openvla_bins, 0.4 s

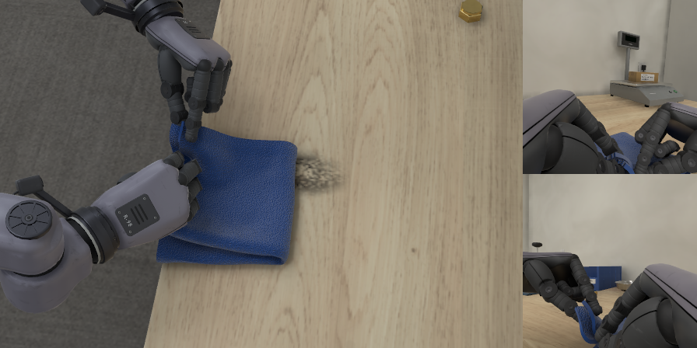R -101 -13 1044, 28 -31 91, 84 -38 -39, 0, tips 12 43 123, 20 47 124, 5 43 70, -11 40 62, -27 37 56. L -87 -54 1048, -2 99 14, -84 -9 53, 0, tips 14 -38 126, 21 -54 127, 5 -45 63, -12 -43 55, -28 -40 51. Base. Camera 918, -2 -54 -84

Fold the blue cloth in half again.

124 129 128 130 138 124 75 128 105 130 130 152 129 128 128 131 128 128 131 128 128 130 129 128 126 128 128 128 0 128 128 128 128 128 128 128 128 128 128 128 128 128 128 128 128 128 128
